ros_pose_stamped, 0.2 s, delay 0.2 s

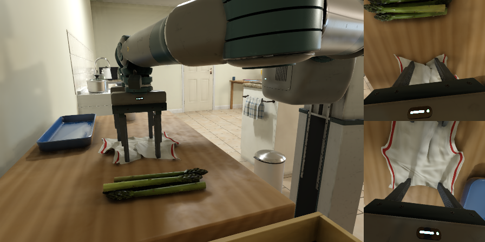R 625 35 13, 0 0 -100, 99 12 0, 92. L 589 205 13, 0 0 -100, 99 16 0, 69. Base. Camera 539 742 235, -10 -96 -24, -99 11 -2
right_pose: {position: {x: 0.6250, y: 0.0355, z: 0.0130}, orientation: {x: -0.663, y: -0.749, z: 0.000, w: 0.000}}
right_gripper: {position: 0.0916}
left_pose: {position: {x: 0.5890, y: 0.2046, z: 0.0130}, orientation: {x: -0.647, y: -0.762, z: -0.001, w: 0.000}}
left_gripper: {position: 0.0686}
base: {forward: 0.0000, left: 0.0000, turn_left: 0.000}

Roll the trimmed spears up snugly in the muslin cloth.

right_pose: {position: {x: 0.6254, y: 0.0357, z: 0.0044}, orientation: {x: -0.663, y: -0.749, z: 0.000, w: 0.000}}
left_pose: {position: {x: 0.5892, y: 0.2047, z: 0.0049}, orientation: {x: -0.647, y: -0.763, z: -0.003, w: 0.000}}
left_gripper: {position: 0.0689}
